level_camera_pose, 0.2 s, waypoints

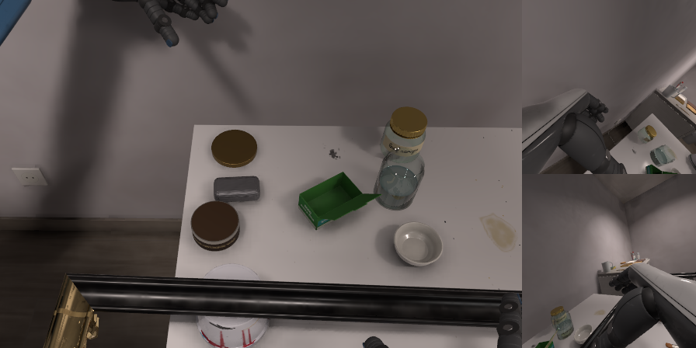R 212 569 204, 10 53 84, 91 -38 13, 136, tips 21 -15 175, 30 148 177, 6 149 178, -18 150 173, -40 147 146. L -117 545 767, 74 49 -46, -44 -17 -88, 133, tips 21 15 175, 28 -148 177, 6 -129 177, -18 -138 174, -40 -144 148. Camera 790, 0 80 61, 100 0 0
R553642301510553584591462513136t500500500i500500500m500500500r500500500l500500500 L471636442574549454456483412133t500500500i500500500m500500500r500500500l500500500

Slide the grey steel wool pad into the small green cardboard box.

R553642301510553584591461513136 L471636442574549454456483412098i494500499m503566442r503579441l510582474
